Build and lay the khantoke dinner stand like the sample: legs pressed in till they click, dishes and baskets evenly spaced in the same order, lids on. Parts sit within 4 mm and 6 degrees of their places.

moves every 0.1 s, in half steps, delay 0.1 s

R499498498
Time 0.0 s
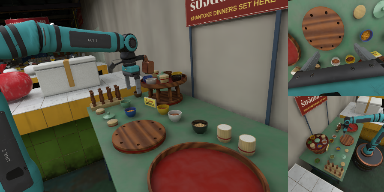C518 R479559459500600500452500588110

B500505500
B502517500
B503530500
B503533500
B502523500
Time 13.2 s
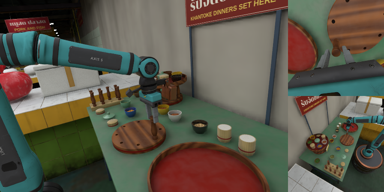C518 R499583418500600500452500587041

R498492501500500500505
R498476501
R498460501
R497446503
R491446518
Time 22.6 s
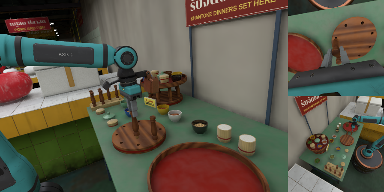C518 R480570410500600500451500587025

hold
hold
hold
R498498501
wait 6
R497508497
R497518497
R496532498
R496540498
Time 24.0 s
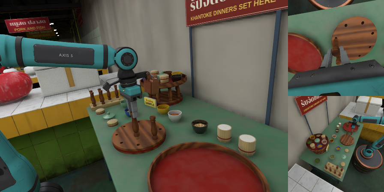C518 R480573410500600500451500587025

R499540498
R499532498
R499526498
R497522500
R497520500
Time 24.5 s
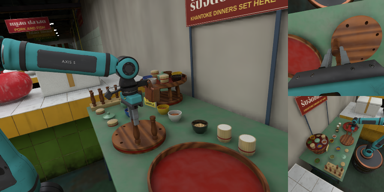C518 R480581410500600500451500587025

R497518500
hold
hold
R499500498
R499494498
hold
hold
hold
R499498498
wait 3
R499498498500500500516
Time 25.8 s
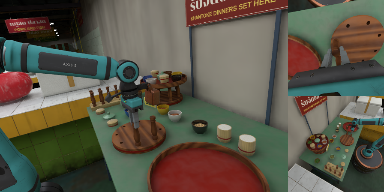C518 R480583410500600500451500587025

hold
hold
hold
R497492500500500500505
R497474500
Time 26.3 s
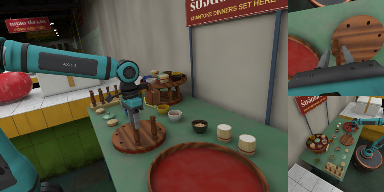C518 R480583410500600500451500587046

R497454503
R495436509
R485434528500502500500
R467444564
R448464600
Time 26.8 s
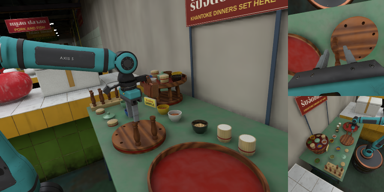C518 R478572413500600500452500588046

R436484629
R427496644
R425504651
R422504653
R422506653
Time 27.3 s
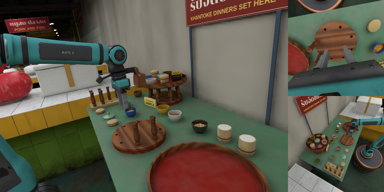C518 R464569442500600499452501588046

R422506653
R424506652
R425506654
R422508653
R422506653
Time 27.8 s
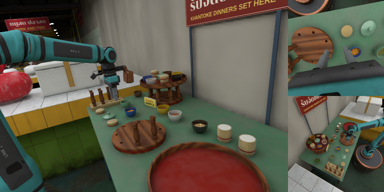C518 R447571476501600499452501588046

R422506653
R424506652
R424508652
R424506652
R425506654
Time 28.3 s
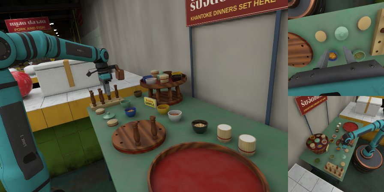C518 R430572511500600499452501588046

R425506654
R425506654
R425506648
R430506638
R441506617
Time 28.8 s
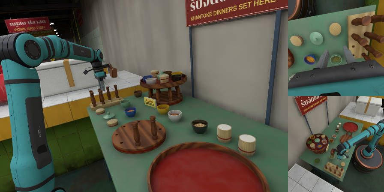C518 R414574545500600499452501588046

R457504585
R472500554
R488498526
hold
hold
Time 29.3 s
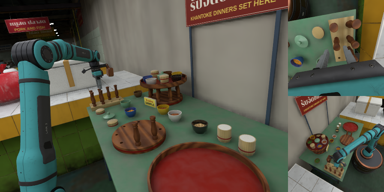C518 R406575560500600500452500588046

hold
hold
hold
R499496496
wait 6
R502504499
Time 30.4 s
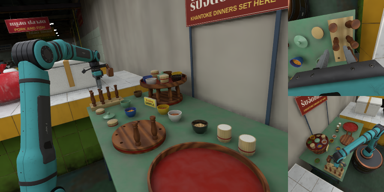C518 R406575560500600500452500588046

R502514499502498499500
R502530499
R500540497
R500538497
R500528497
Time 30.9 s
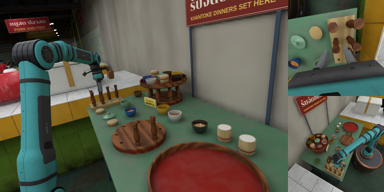C518 R407581560500600500451500587046

R500514497
R500504497500500500460
R499498498500500500460
R499496498500500500462
hold
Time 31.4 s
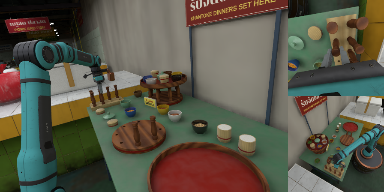C518 R407584560500600500451500587025

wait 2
R500482497
R500464497
R501444494
R504436489
R523446468
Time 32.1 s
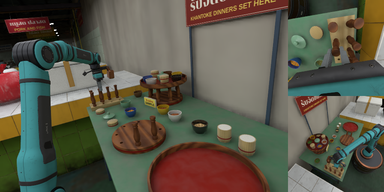C518 R407576560500600500451500587025

R545464442
R572480411
R590486389
R599488376
R601490372499500498500
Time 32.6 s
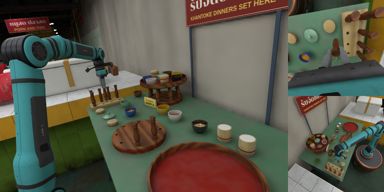C518 R423571541500600501451499587025

R603494370
R604496369
R604496369
R604494369
R604496369
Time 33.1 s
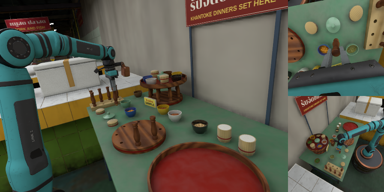C518 R444570515500600500451500587025

R606496371
R606496371
R606498371
R604498369
R604498369
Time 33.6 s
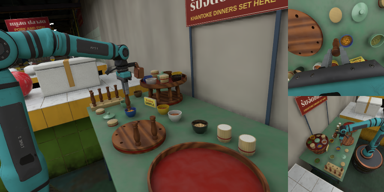C518 R467570487500600500451499587025

R604498369
R606498371
R606498371
R604496372
R599498378
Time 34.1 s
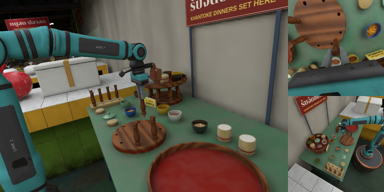C518 R493570455500600501451499587025

R587498392
R567498418
R545496444
R523496471
R508498488
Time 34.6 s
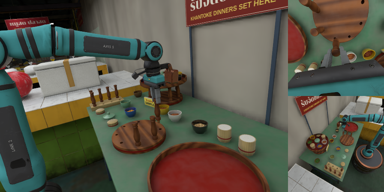C518 R507570438500600500451500587025

hold
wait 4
R498498501
hold
hold
hold
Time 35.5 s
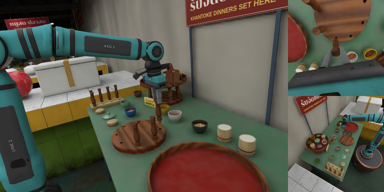C518 R507570438500600500451500587025

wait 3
R497508500
R496518498
R496532498
R499540498
R499540498
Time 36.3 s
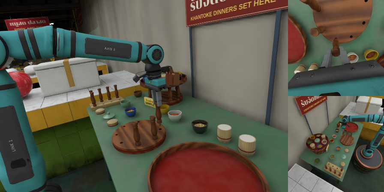C518 R507576438500600500451500587025

R499534498
R497524500
R497520500
R497520500
R499518498
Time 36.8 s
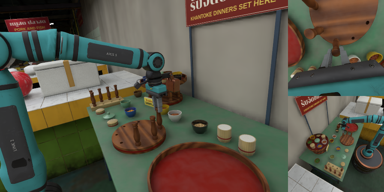C518 R507582438500600500451500587025

R499510498
hold
R499498498
R499494498
hold
R499492498
hold
hold
R499498498
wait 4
R497498500500500500516
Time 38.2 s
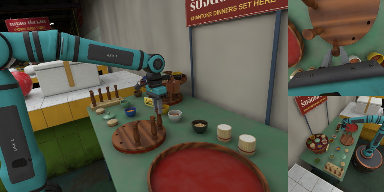C518 R507583438500600500451500587025

hold
hold
hold
R499488498500500500505
R500472500
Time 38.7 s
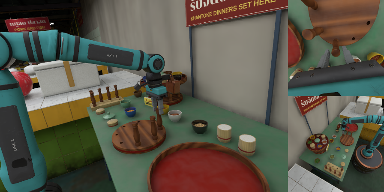C518 R507583438500600500451500587046

R497450503
R491436508
R472434526
R446446550
R419466581
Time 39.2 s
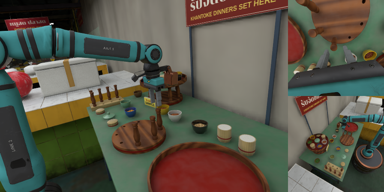C518 R503571442500600500451500587046

R397484601
R386496613
R381504617501500502500
R380506615
R378506617
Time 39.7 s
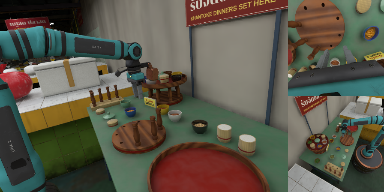C518 R479570467501600499451501587046

R378504617
R380506618
R381506617
R381506617
R380506618
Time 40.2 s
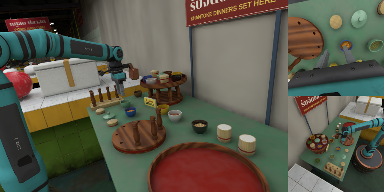C518 R452571493501600499451501587046

R380506618
R380506618
R381504617
R380506615
R381506617
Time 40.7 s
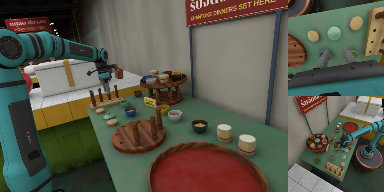C518 R426572519501600499451501587046

R381506617
R380506618
R385506612
R394506604
R413504586
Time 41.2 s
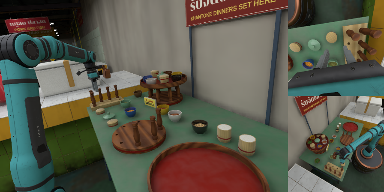C518 R400574545501600500451501587046

R436502561
R461500535
hold
hold
hold
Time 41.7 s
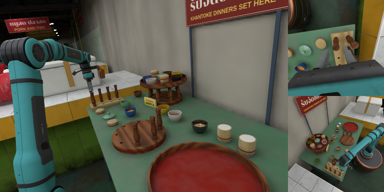C518 R391575554500600500451500587046

hold
hold
hold
R500496497
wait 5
R500506497
R500514497
R500530497
R500540497
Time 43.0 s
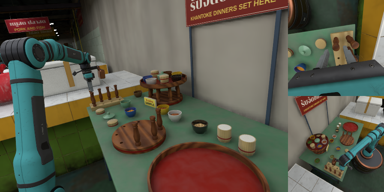C518 R392576553500600500451500587046

R500538497
R500528497
R499514498
R499504498500500500460
R499498498500500500460
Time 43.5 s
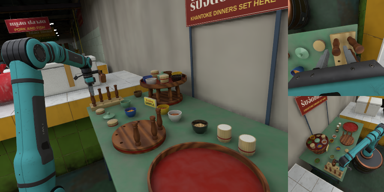C518 R392583553500600500451500587046

R500498497500500500460
R500498497502500499475
hold
hold
hold
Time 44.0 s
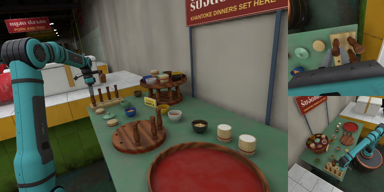C518 R392584553500600500451500587025

R499484498
R500468497
R501444494
R506432485
R518434459
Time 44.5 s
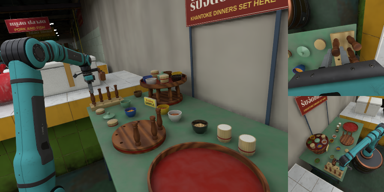C518 R392576553500600500451500587025

R534444428
R551460395
R561470374
R568482360
R570488356
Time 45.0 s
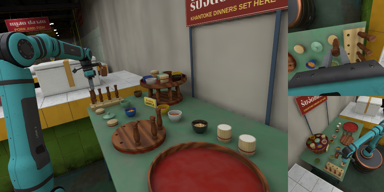C518 R403568531500600501451499587025

R570494356
R570496356
R570496356
R572496355
R572498355
